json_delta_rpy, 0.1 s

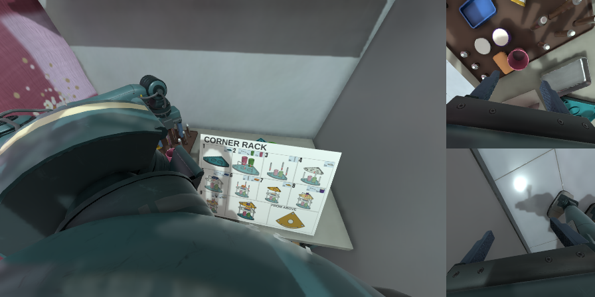R 32 -376 443, 1 -3 -100, -53 85 -3, 110. L 195 549 974, 0 -1 -100, 100 0 0, 80. Base. Head 52 46. Camera 79 63 1383, 43 55 -72, 78 -62 0

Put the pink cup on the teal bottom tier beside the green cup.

{"left": {"position": {"x": -0.9, "y": 0.5, "z": -0.3}}}
